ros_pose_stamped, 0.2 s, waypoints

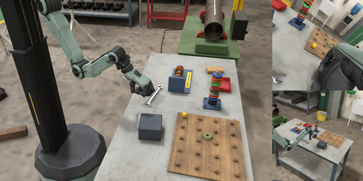R 658 -211 117, 0 1 -100, 99 -16 0, 16, tips 22 31 129, 23 81 131, 8 52 89, -13 49 80. Base. Camera 901 -1280 894, -21 80 -56, 97 24 -2
pose: {position: {x: 0.6582, y: -0.2110, z: 0.1171}, orientation: {x: -0.761, y: -0.649, z: -0.003, w: 0.002}}
gripper: {position: 0.0163}
thumb: {thumb_x: 0.0225, thumb_y: 0.0311, thumb_z: 0.1292}
index: {index_x: 0.0229, index_y: 0.0809, index_z: 0.1306}
middle: {middle_x: 0.0080, middle_y: 0.0520, middle_z: 0.0890}
ring: {ring_x: -0.0135, ring_y: 0.0487, ring_z: 0.0796}
base: {forward: 0.0000, left: 0.0000, turn_left: 0.000}

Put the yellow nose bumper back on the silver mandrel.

pose: {position: {x: 0.6584, y: -0.2107, z: 0.1171}, orientation: {x: -0.760, y: -0.649, z: -0.001, w: -0.001}}
gripper: {position: 0.0161}
thumb: {thumb_x: 0.0225, thumb_y: 0.0312, thumb_z: 0.1292}
index: {index_x: 0.0230, index_y: 0.0806, index_z: 0.1300}
middle: {middle_x: 0.0080, middle_y: 0.0521, middle_z: 0.0892}
ring: {ring_x: -0.0135, ring_y: 0.0489, ring_z: 0.0793}
base: {forward: -0.0001, left: 0.0000, turn_left: 0.000}
